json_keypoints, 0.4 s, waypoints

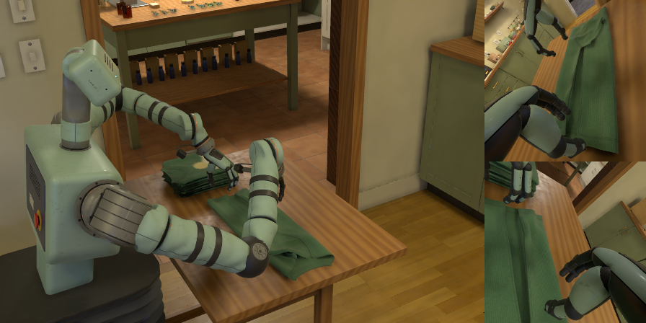R 559 -35 85, -8 -6 -100, 78 62 -10, 40, tips 12 13 104, 18 65 105, 3 66 105. L 490 156 65, -3 3 -100, -70 71 4, 40, tips 13 -13 104, 18 -65 105, 3 -66 105. Base. Camera -127 -1206 903, 40 79 -45, 88 -47 -5
{"right": {"points": [568.7, -28.3, 204.1, 536.1, -53.7, 87.5, 582.5, -16.7, 81.7], "thumb": [12.5, 13.4, 104.1], "index": [17.7, 65.3, 105.4], "middle": [3.3, 65.9, 105.2]}, "left": {"points": [492.7, 151.8, 184.5, 468.7, 177.1, 65.9, 510.6, 134.6, 63.4], "thumb": [12.8, -13.2, 104.3], "index": [17.7, -65.4, 105.3], "middle": [3.5, -65.7, 105.0]}, "base": [0.0, 0.0, 0.000]}

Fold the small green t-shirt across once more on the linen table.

{"right": {"points": [584.0, 94.8, 192.7, 570.2, 66.1, 73.2, 595.7, 120.0, 72.2], "thumb": [12.6, 13.1, 104.2], "index": [17.7, 65.4, 105.4], "middle": [3.3, 66.0, 105.2]}, "left": {"points": [471.9, 155.3, 176.9, 460.8, 181.7, 56.6, 483.2, 126.2, 57.2], "thumb": [12.9, -13.0, 104.3], "index": [17.7, -65.5, 105.3], "middle": [3.5, -65.3, 105.0]}, "base": [0.1, 0.0, 0.000]}
